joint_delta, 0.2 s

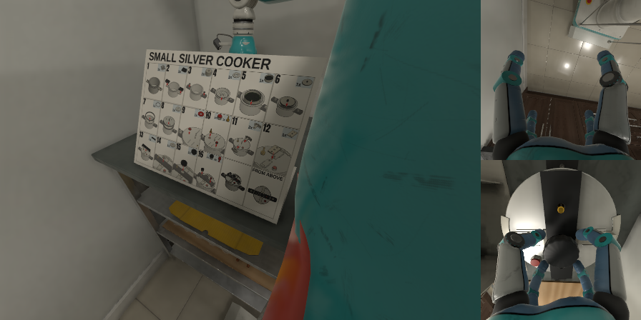R joints 30 88 -33 87 90 -85 136, 402 -580 166, 0 0 -100, -63 -77 0, 64, tips 0 -39 123, 38 0 123, 0 39 123, -39 0 123. L joints 61 81 -70 139 -99 78 -48, 301 298 148, 0 0 -100, -50 -87 0, 126, tips 0 73 123, 73 0 123, 0 -73 123, -73 0 123. Torso joints 507. Base. Head -60 38. Camera 119 -75 294, 39 -68 -62, -87 -50 0

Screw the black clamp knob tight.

R500498499495499500496501t500500500i500500500m500500500r500500500 B500500500 E501500
